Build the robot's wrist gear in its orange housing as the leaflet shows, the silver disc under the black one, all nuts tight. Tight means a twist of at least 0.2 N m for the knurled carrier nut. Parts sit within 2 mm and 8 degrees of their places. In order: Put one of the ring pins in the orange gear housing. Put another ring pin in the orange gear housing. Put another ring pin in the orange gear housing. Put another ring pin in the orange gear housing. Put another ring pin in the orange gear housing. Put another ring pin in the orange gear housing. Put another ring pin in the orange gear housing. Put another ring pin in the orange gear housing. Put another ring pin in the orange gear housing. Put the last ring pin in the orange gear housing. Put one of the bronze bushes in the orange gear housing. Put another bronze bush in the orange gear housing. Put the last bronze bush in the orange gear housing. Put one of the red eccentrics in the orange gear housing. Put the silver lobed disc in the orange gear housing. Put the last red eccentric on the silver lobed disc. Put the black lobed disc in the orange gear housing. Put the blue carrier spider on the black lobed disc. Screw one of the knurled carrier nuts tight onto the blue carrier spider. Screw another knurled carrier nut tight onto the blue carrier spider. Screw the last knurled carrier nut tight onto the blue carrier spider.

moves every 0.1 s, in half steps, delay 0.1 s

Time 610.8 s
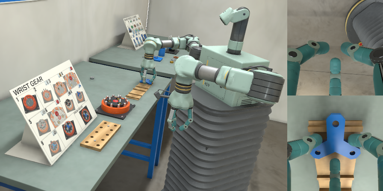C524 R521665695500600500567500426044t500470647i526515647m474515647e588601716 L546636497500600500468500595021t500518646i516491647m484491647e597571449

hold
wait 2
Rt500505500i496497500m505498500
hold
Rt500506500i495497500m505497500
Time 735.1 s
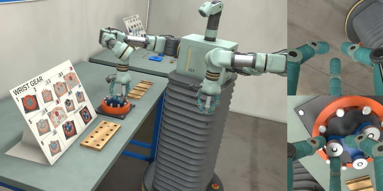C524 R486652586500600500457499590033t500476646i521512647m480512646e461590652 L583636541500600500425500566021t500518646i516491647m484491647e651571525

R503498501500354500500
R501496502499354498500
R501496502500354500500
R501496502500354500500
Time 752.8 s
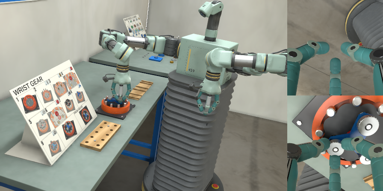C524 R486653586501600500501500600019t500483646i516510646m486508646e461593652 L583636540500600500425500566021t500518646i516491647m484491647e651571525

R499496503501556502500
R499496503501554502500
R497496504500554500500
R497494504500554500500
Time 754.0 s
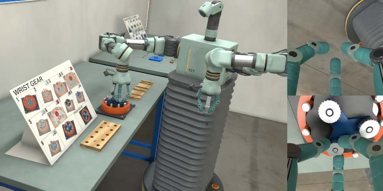C524 R486653586500600500584500555019t500483646i517503645m489514646e460598652 L583636541500600500425500566021t500518646i516491647m484491647e651571525

R502494504500554500500m521473480
R502494504500554500500i470494481m520473480
R502496504502544499500t501523486i470494482m520472480
R502494504502532499500
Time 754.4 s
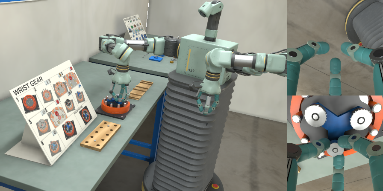C524 R486653586500600500597500525019t500483646i517503645m489514646e460600652 L583636540500600500425500566021t500518646i516491647m484491647e651571525

R502494504500522500500i469496482m519470480
R502494504501520502500
R501496502500496500500t501523487i468497482m518468480
hold
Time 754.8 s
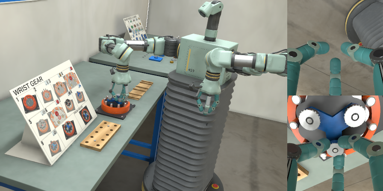C524 R486653586500600500599500512019t500483646i516504645m489514646e460601652 L583636541500600500425500566021t500518646i516491647m484491647e651571525

Rt501523487i468498482m518467479
hold
Rt501523486i469498482m519467478
R503498501t501517491i477498488m518476484
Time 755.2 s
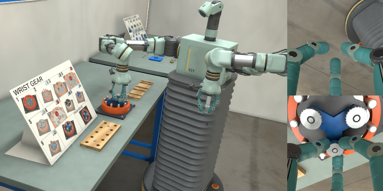C524 R486653586501600500598499518018t500483646i515506645m487513646e460601652 L583636541500600500425500566021t500518646i516491647m484491647e651571525

Rt500505498i493499497m505493497
Rt500499500i501500500m500501500
Rt500498500i502501500m498501500
Rt500497500i502502500m497501500
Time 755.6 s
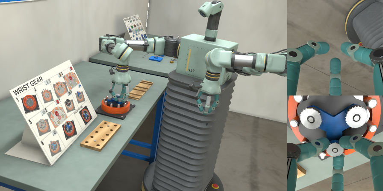C524 R486652586501600500598499518022t500481646i518506645m487514647e460601652 L583636541500600500425500566021t500518646i516491647m484491647e651571525

Rt500496500i503503500m495501500
Rt500496500i503505501m494500500
Ri502504501m495499500
R501492502m497498500
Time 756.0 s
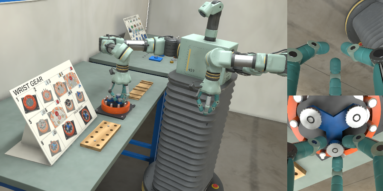C524 R486653586501600500598499517031t500477646i521510646m481515646e460601652 L583636541500600500425500566021t500518646i516491647m484491647e651571525

R501476502t500499500
R501456502i500501500
R503430501
R503412501501500502500m500499500
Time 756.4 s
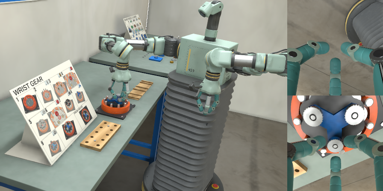C524 R486648586501600500598499517033t500476646i521512646m479513646e460599652 L583636541500600500425500566021t500518646i516491647m484491647e651571525

R503394501
R503390501
R503398501
R503416501
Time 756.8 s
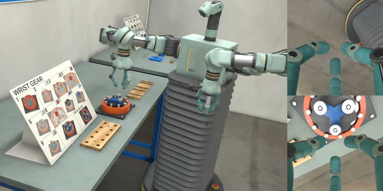C524 R486631586500600500598500517033t500476646i521512646m479512646e461589651 L583636541500600500425500566021t500518646i516491647m484491647e651571525

R501446502
hold
hold
hold
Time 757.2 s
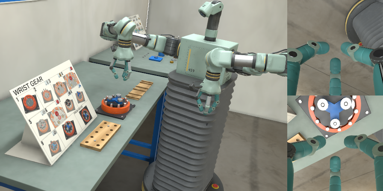C524 R486622586500600500598500517033t500476646i521512646m479512646e462582650 L583636541500600500425500566021t500518646i516491647m484491647e651571525

hold
hold
hold
hold
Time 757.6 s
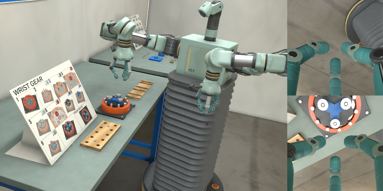C524 R486623586500600500598500517033t500476646i521512646m479512646e462582650 L583636541500600500425500566021t500518646i516491647m484491647e651571525

hold
hold
hold
hold
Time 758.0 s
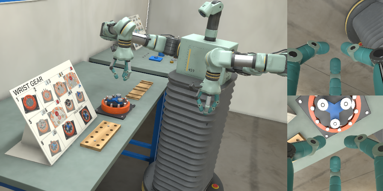C524 R486623586500600500598500517033t500476646i521512646m479512646e462582650 L583636541500600500425500566021t500518646i516491647m484491647e651571525

done
